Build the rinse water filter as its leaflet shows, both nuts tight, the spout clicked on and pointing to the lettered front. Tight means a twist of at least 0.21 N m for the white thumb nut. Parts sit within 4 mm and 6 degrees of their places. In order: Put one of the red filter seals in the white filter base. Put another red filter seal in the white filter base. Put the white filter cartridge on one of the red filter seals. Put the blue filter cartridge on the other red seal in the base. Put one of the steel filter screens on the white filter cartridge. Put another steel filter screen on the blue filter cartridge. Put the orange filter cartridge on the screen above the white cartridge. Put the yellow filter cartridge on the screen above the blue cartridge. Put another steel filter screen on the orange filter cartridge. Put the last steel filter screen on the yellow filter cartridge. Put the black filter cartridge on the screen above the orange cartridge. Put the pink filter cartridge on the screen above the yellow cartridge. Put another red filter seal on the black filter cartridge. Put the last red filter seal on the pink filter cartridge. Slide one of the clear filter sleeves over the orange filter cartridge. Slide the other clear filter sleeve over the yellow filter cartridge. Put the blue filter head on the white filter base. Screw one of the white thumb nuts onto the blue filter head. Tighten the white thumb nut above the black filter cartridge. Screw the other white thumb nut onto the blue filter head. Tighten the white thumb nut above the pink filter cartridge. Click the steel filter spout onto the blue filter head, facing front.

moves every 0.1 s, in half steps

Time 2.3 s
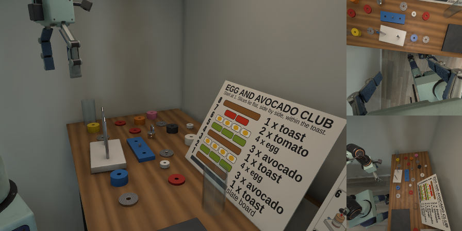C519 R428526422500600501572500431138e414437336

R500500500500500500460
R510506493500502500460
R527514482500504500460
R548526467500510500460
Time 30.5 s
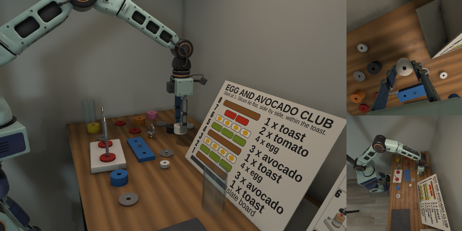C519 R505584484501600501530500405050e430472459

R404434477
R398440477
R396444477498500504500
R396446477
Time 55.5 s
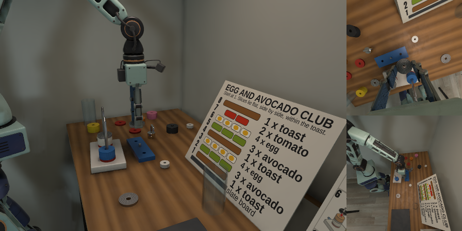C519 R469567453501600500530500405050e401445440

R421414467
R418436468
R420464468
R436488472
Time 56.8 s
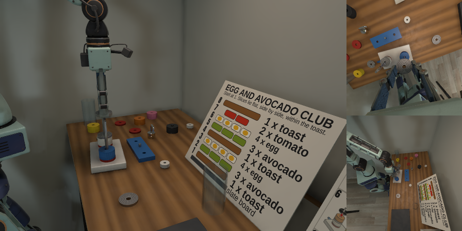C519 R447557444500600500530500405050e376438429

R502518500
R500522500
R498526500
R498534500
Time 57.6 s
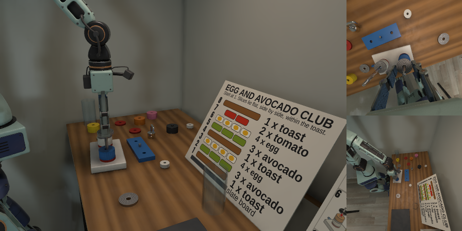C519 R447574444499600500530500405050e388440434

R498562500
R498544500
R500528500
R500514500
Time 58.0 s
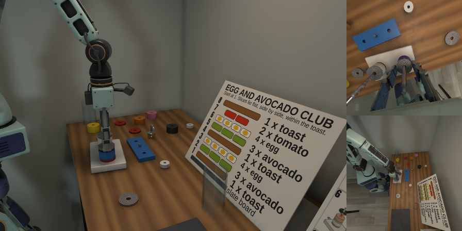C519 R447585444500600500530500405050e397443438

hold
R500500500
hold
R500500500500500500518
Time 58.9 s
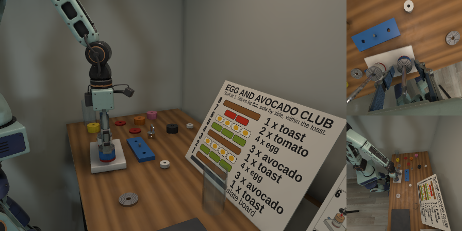C519 R447586444500600500530500405068e397443438

R511486513
R526476530
R544478557
R556488580
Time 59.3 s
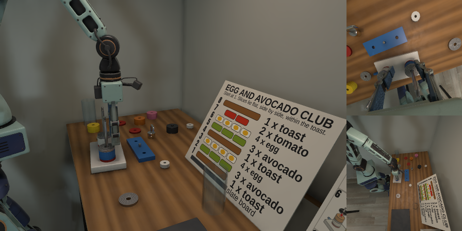C519 R454582453500600500530500405068e398444440

R561496598
R560500610
R552502615
R543500619
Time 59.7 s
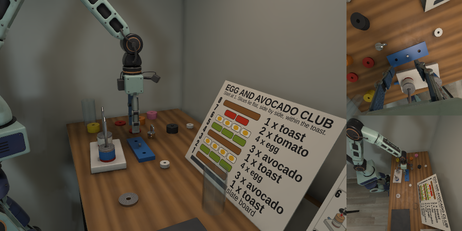C519 R465582474499600500530500405068e406450452

R531500620
R521500623
R511502628
R499502628
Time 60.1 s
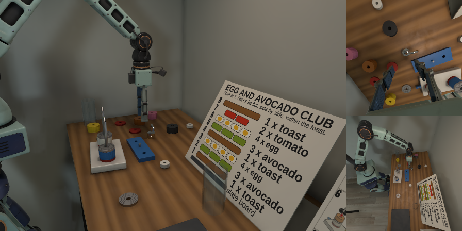C519 R469582505499600500530500405068e410458465

R487504625502498498500
R481510622
R474522610
R473530594
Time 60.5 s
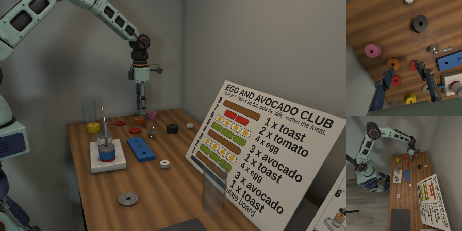C519 R464585531499600499531500405068e410467478

R477530570
R483526545
R491514521
hold
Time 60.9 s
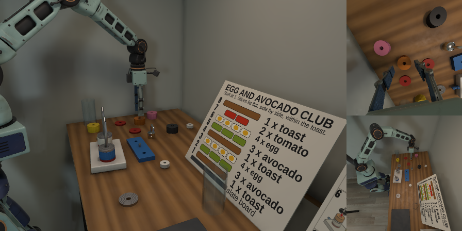C519 R461589540500600500531500405068e409473485

R500500498
hold
R500502500
R500514500
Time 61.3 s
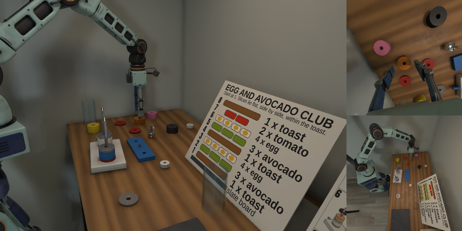C519 R461590539500600500531500405068e409473484

R500528500
R502536500
R500534500
R500528500
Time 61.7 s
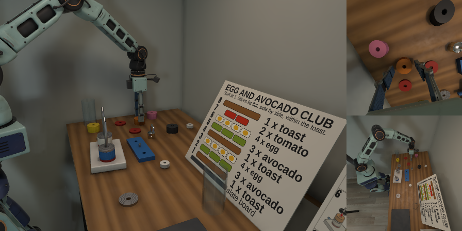C519 R461597539500600500531500405068e411476486

R500520500
hold
R500502500
hold
hold
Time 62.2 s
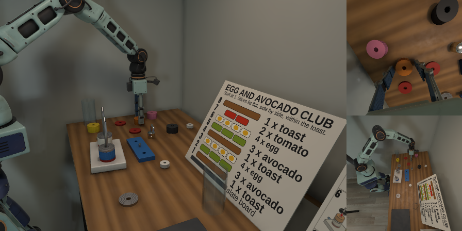C519 R461599539500600500531501405068e412478487

R500500500500500500470
hold
hold
hold
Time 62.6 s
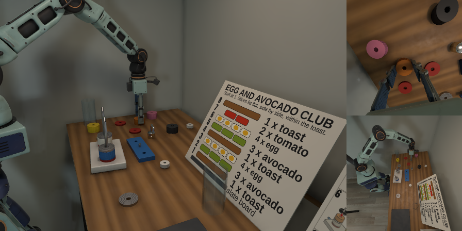C519 R461599539500600500531501405051e412478487

hold
hold
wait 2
R497480492
R492458478
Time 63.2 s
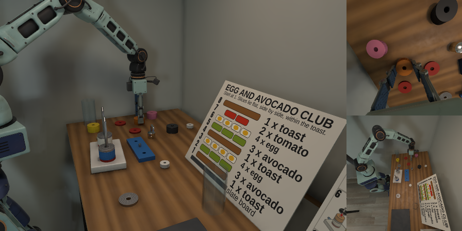C519 R461598539500600500531500405050e411476486

R485440453
R479430431
R474424418
R471422408
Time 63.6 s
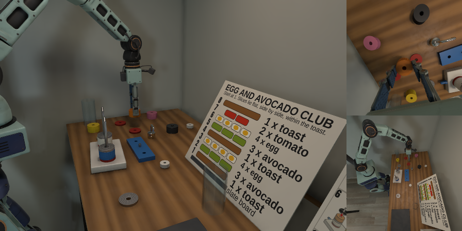C519 R457583525501600501531501405050e405461475

R469426400
R469432398
R469432396
R467434396
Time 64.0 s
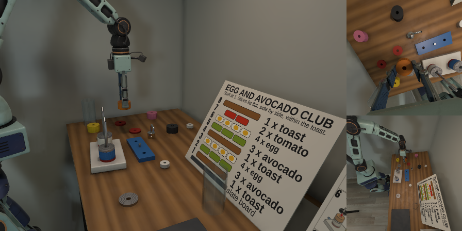C519 R450567503501600501531501405050e393446456

R467436396
R469438396
R469452398
R471468406
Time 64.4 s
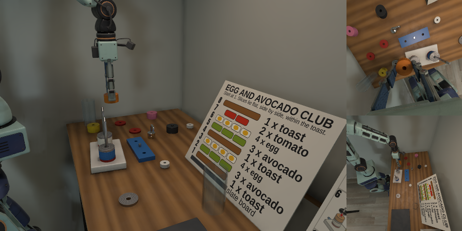C519 R443554480501600501531501405050e380439437

R477488427
R484500449498502502500
R492504474
hold
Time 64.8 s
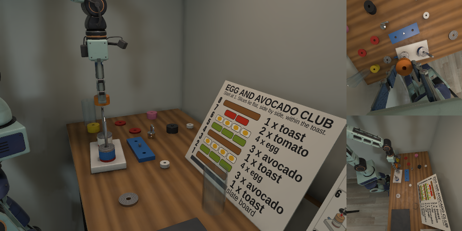C519 R439553468500600501530501405050e374437430

R502500500498500500500
hold
R500500500
R498506500
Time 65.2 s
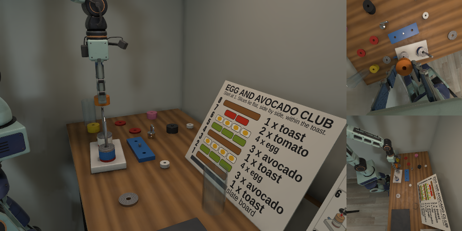C519 R440553468500600500530500405050e374437431

R498512502
R498516504
R500518502
R500522500
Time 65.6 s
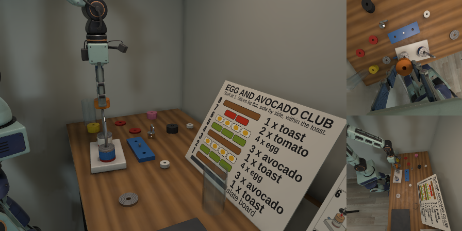C519 R439556469500600500530500405050e376438432

R500526500
R500534500
R500542500
R500554500
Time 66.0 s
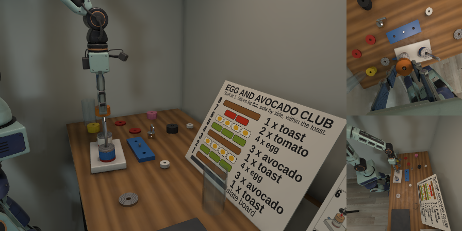C519 R439563469500600500530500405050e379439436

R498562500500500500500
R500564500
R500556500500500500500
R500542500
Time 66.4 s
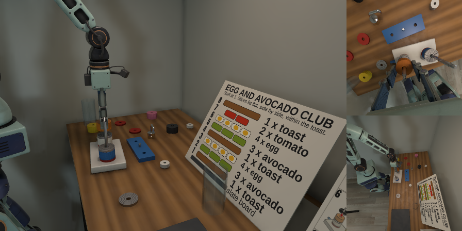C519 R439578469499600500530500405050e388441443

R498526500500500500500
R498512500
hold
hold
hold
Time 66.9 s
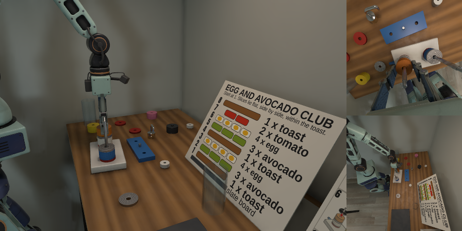C519 R439581469499600500530500405050e390442445

R500500500500500500518
hold
hold
hold
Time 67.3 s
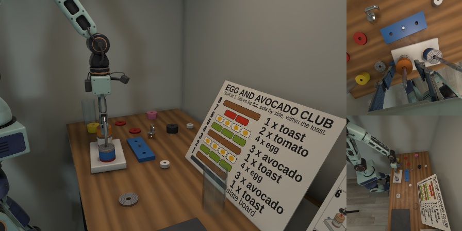C519 R439581469499600500530500405068e390442445

hold
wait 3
R496480500
R486462503500502500500
R457462515500506500500
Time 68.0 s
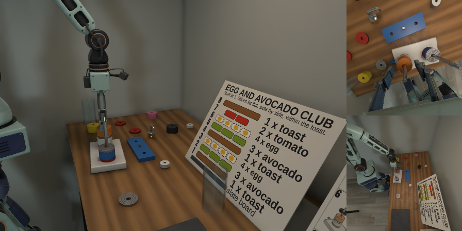C519 R438577469499600500529500404068e386441443

R428476529500512500500
R411500546500520500500
R408522559498528500500
R421532578498536502500
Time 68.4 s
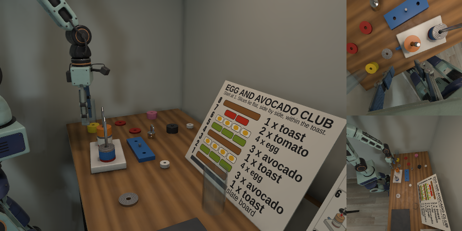C519 R420576479500600499515499401068e378439440

R438534593500538502500
R461534605502538500500
R482534614502536500500
R502532606502528502500
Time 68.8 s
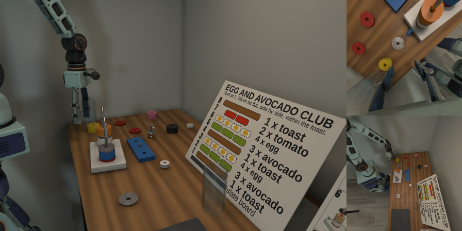C519 R410584501500600499487499401068e381443456

R515530595502520502500
R517524573502512500500
R516518549502506500500
R510510523
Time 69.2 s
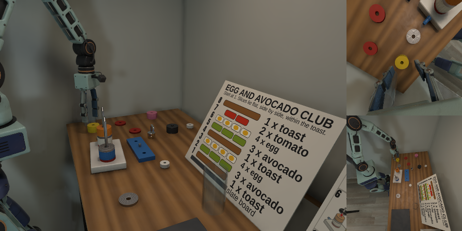C519 R412589517499600499476498403068e385450470

hold
hold
hold
R504514500
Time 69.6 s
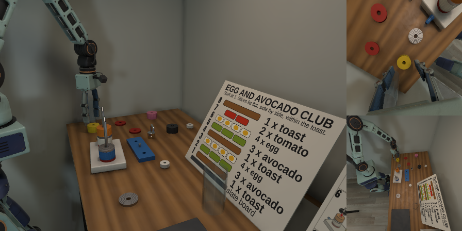C519 R413589518499600500476499403068e385451470

R506528498
R504534500502500498500
R500534498
R500528500500500500500
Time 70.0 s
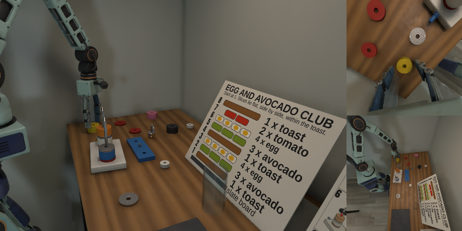C519 R413596517500600500476500403068e387454474

R502520500
hold
R498502498
hold
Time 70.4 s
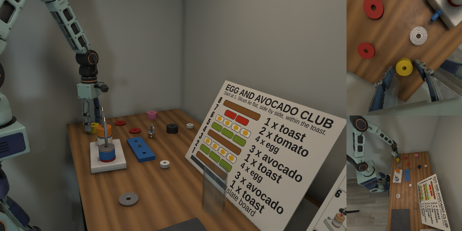C519 R413599517499600500476500403068e388455476

hold
R502500500500500500470
hold
hold
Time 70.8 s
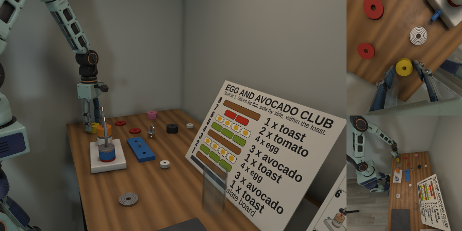C519 R414599517499600500476500403056e388455476

hold
hold
hold
hold
hold
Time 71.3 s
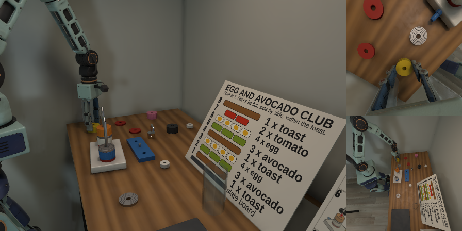C519 R414599517500600500476500403049e388455476

R504480494
R507460481500498500500
R515438461500494500500
R526426444500492500500
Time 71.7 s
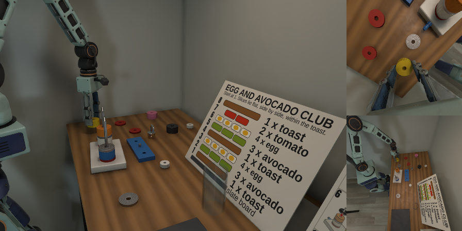C519 R416589511500600500479500402049e386450469

R531418430500488502500
R535416421498484502500
R536412419498482500500
R537412421498482500500
